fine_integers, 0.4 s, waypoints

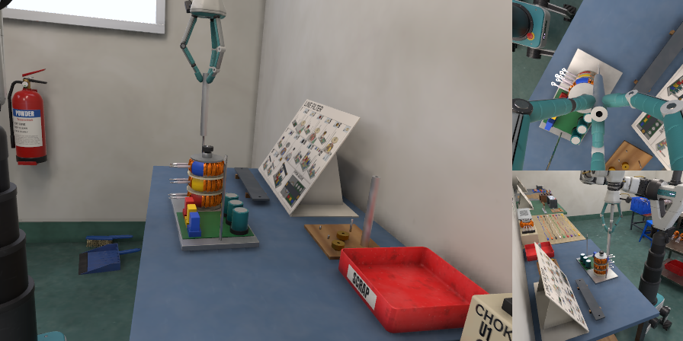R 484 -46 323, 0 0 -100, 97 -26 0, 11, tips 0 -9 198, 10 7 198, -12 7 199. Base. Camera 97 -971 373, 50 82 -27, 86 -50 9
48402,-4587,32323,24916,19110,18,1079,0,-928,19839,992,694,19845,-1184,749,19853,0,0,0

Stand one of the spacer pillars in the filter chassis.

48341,-4069,22547,24919,19109,15,1327,-200,473,19341,-1481,-319,18772,1789,-693,18454,5,-1,0
